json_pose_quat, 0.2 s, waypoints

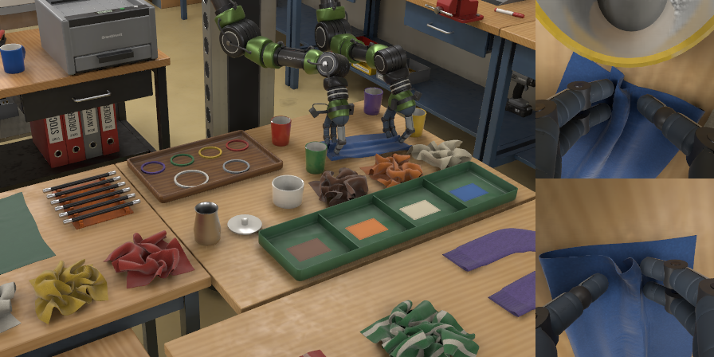R 595 77 19, -6 -2 -100, -100 5 6, 28, tips 0 -23 145, 12 21 146, -12 23 146. L 595 284 19, -6 -1 -100, 95 31 -6, 20, tips 0 19 145, 12 -18 147, -12 -19 147. Base. Camera 2314 -736 1003, -81 29 -50, 32 95 1
{"right": {"position": [0.595, 0.077, 0.019], "rotation": [0.028, 0.691, -0.722, -0.015], "gripper": 0.028, "thumb": [0.000, -0.023, 0.145], "index": [0.012, 0.021, 0.146], "middle": [-0.012, 0.023, 0.146]}, "left": {"position": [0.595, 0.284, 0.019], "rotation": [0.019, -0.586, -0.810, 0.022], "gripper": 0.020, "thumb": [0.000, 0.019, 0.145], "index": [0.012, -0.018, 0.147], "middle": [-0.012, -0.019, 0.147]}, "base": [0.000, 0.000, 0.000]}

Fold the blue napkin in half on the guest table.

{"right": {"position": [0.594, 0.077, 0.017], "rotation": [0.030, 0.691, -0.722, -0.017], "gripper": 0.020, "thumb": [0.000, -0.020, 0.145], "index": [0.012, 0.016, 0.146], "middle": [-0.012, 0.019, 0.146]}, "left": {"position": [0.593, 0.284, 0.015], "rotation": [0.022, -0.586, -0.810, 0.026], "gripper": 0.011, "thumb": [0.000, 0.015, 0.146], "index": [0.012, -0.012, 0.147], "middle": [-0.012, -0.014, 0.147]}}
